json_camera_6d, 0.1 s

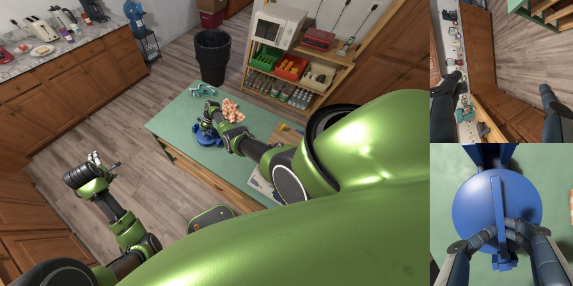R -48 -69 1046, 4 42 91, 56 -76 33, 8, tips 0 -13 144, 12 11 146, -12 11 146. L -544 110 707, -53 -26 81, 37 79 49, 126, tips 0 75 145, 12 -74 147, -12 -74 147. Base. Camera 944, 0 -49 -87
{"right": {"position": [-0.048, -0.069, 1.046], "rotation": [-0.826, -0.499, 0.263, 0.563, -0.758, 0.328], "gripper": 0.008, "thumb": [0.000, -0.013, 0.144], "index": [0.012, 0.011, 0.146], "middle": [-0.012, 0.011, 0.146]}, "left": {"position": [-0.544, 0.110, 0.707], "rotation": [0.760, -0.564, 0.323, 0.373, 0.785, 0.495], "gripper": 0.126, "thumb": [0.000, 0.075, 0.145], "index": [0.012, -0.074, 0.147], "middle": [-0.012, -0.074, 0.147]}, "base": [0.000, 0.000, 0.000]}

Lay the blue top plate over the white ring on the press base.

{"right": {"position": [-0.048, -0.068, 1.047], "rotation": [-0.825, -0.500, 0.263, 0.563, -0.759, 0.328], "gripper": 0.000, "thumb": [0.000, 0.011, 0.130], "index": [0.012, -0.012, 0.134], "middle": [-0.012, -0.011, 0.135]}, "left": {"position": [-0.544, 0.111, 0.706], "rotation": [0.760, -0.565, 0.322, 0.373, 0.785, 0.495], "gripper": 0.126, "thumb": [0.000, 0.075, 0.145], "index": [0.012, -0.074, 0.147], "middle": [-0.012, -0.074, 0.147]}, "base": [0.000, 0.000, 0.000]}
